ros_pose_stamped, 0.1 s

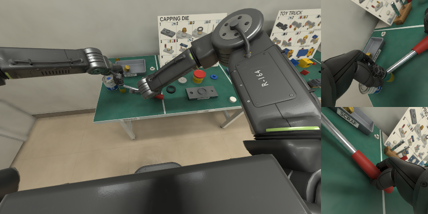R 514 -21 14, 0 0 -100, 93 -36 0, 1, tips 13 33 102, 20 48 104, 5 46 104, -9 36 47, -18 35 42. L 584 149 98, 6 12 -99, -93 36 -2, 26, tips 13 -13 105, 13 -66 106, 6 -37 62, -8 -34 54, -18 -33 48. Base. Camera 124 -8 500, 54 -7 -84, -13 -99 0
right_pose: {position: {x: 0.5141, y: -0.0208, z: 0.0137}, orientation: {x: 0.824, y: 0.567, z: 0.001, w: 0.002}}
right_gripper: {position: 0.0009}
right_thumb: {thumb_x: 0.0127, thumb_y: 0.0330, thumb_z: 0.1024}
right_index: {index_x: 0.0203, index_y: 0.0476, index_z: 0.1038}
right_middle: {middle_x: 0.0045, middle_y: 0.0455, middle_z: 0.1043}
right_ring: {ring_x: -0.0086, ring_y: 0.0360, ring_z: 0.0466}
right_little: {little_x: -0.0182, little_y: 0.0348, little_z: 0.0425}
left_pose: {position: {x: 0.5835, y: 0.1493, z: 0.0977}, orientation: {x: -0.565, y: 0.822, z: 0.032, w: 0.061}}
left_gripper: {position: 0.0263}
left_thumb: {thumb_x: 0.0128, thumb_y: -0.0126, thumb_z: 0.1048}
left_index: {index_x: 0.0127, index_y: -0.0664, index_z: 0.1056}
left_middle: {middle_x: 0.0055, middle_y: -0.0365, middle_z: 0.0620}
left_ring: {ring_x: -0.0080, ring_y: -0.0340, ring_z: 0.0541}
left_little: {little_x: -0.0182, little_y: -0.0333, little_z: 0.0476}
base: {forward: 0.0000, left: 0.0000, turn_left: 0.000}

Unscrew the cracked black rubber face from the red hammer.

right_pose: {position: {x: 0.5138, y: -0.0209, z: 0.0145}, orientation: {x: 0.823, y: 0.568, z: 0.001, w: 0.002}}
right_gripper: {position: 0.0006}
right_thumb: {thumb_x: 0.0123, thumb_y: 0.0439, thumb_z: 0.0984}
right_index: {index_x: 0.0187, index_y: 0.0403, index_z: 0.1012}
right_middle: {middle_x: 0.0044, middle_y: 0.0413, middle_z: 0.1022}
right_ring: {ring_x: -0.0087, ring_y: 0.0362, ring_z: 0.0464}
right_little: {little_x: -0.0178, little_y: 0.0348, little_z: 0.0425}
left_pose: {position: {x: 0.5847, y: 0.1498, z: 0.0979}, orientation: {x: -0.384, y: 0.921, z: 0.036, w: 0.052}}
left_thumb: {thumb_x: 0.0127, thumb_y: -0.0124, thumb_z: 0.1048}
left_index: {index_x: 0.0128, index_y: -0.0660, index_z: 0.1056}
left_middle: {middle_x: 0.0055, middle_y: -0.0367, middle_z: 0.0624}
left_ring: {ring_x: -0.0080, ring_y: -0.0341, ring_z: 0.0557}
left_little: {little_x: -0.0174, little_y: -0.0325, little_z: 0.0496}
base: {forward: 0.0002, left: 0.0001, turn_left: 0.000}
